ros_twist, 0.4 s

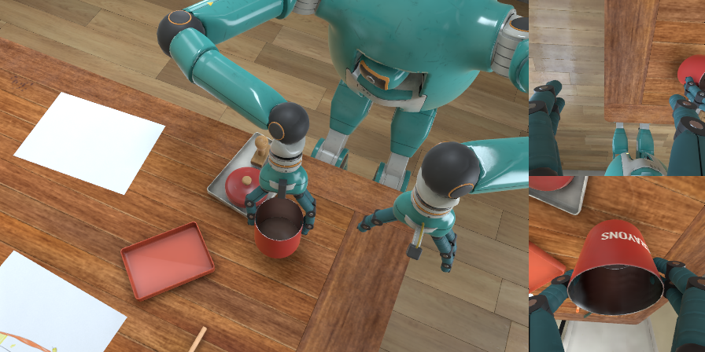R 574 -79 105, 32 11 -94, -32 95 0, 88, tips 0 -55 146, 12 49 147, -12 50 147. L 580 151 235, 0 0 -100, 0 -100 0, 126, tips 0 75 145, 12 -74 147, -12 -74 147. Camera 1010 75 1042, -47 -21 -86, -42 91 1

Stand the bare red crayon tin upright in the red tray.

right_twist: {linear: {x: 0.142, y: -0.195, z: 0.003}, angular: {x: -0.01, y: 0.01, z: -0.38}}
right_gripper: {position: 0.073}
right_thumb: {thumb_x: 0.000, thumb_y: 0.000, thumb_z: 0.000}
right_index: {index_x: 0.000, index_y: 0.000, index_z: 0.000}
right_middle: {middle_x: 0.000, middle_y: 0.000, middle_z: 0.000}
left_twist: {linear: {x: 0.000, y: 0.000, z: 0.000}, angular: {x: 0.00, y: 0.00, z: 0.00}}
left_gripper: {position: 0.126}
left_thumb: {thumb_x: 0.000, thumb_y: 0.000, thumb_z: 0.000}
left_index: {index_x: 0.000, index_y: 0.000, index_z: 0.000}
left_middle: {middle_x: 0.000, middle_y: 0.000, middle_z: 0.000}
